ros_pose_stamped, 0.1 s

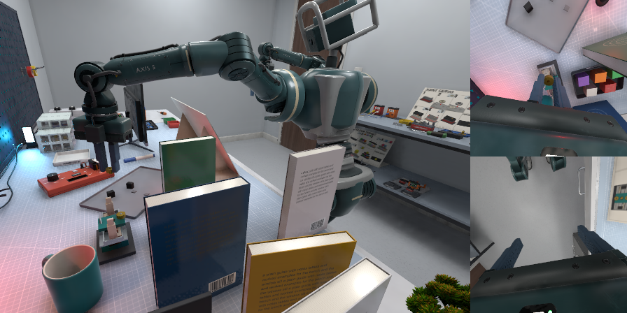R 416 15 289, 0 0 -100, 0 100 0, 110. L 8 763 181, 2 1 -100, -52 -85 -2, 18. Base. Camera -589 766 432, 79 -48 -38, -50 -86 5
right_pose: {position: {x: 0.4163, y: 0.0152, z: 0.2891}, orientation: {x: 0.000, y: 1.000, z: 0.000, w: 0.000}}
right_gripper: {position: 0.1100}
left_pose: {position: {x: 0.0078, y: 0.7629, z: 0.1809}, orientation: {x: -0.962, y: 0.273, z: -0.009, w: 0.010}}
left_gripper: {position: 0.0185}
base: {forward: 0.0000, left: 0.0000, turn_left: 0.000}

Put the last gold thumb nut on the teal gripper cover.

right_pose: {position: {x: 0.4164, y: 0.0153, z: 0.2891}, orientation: {x: 0.000, y: 1.000, z: 0.000, w: 0.000}}
left_pose: {position: {x: -0.0316, y: 0.7886, z: 0.1689}, orientation: {x: -0.989, y: 0.149, z: -0.002, w: 0.003}}
left_gripper: {position: 0.0000}
base: {forward: -0.0001, left: -0.0001, turn_left: 0.000}
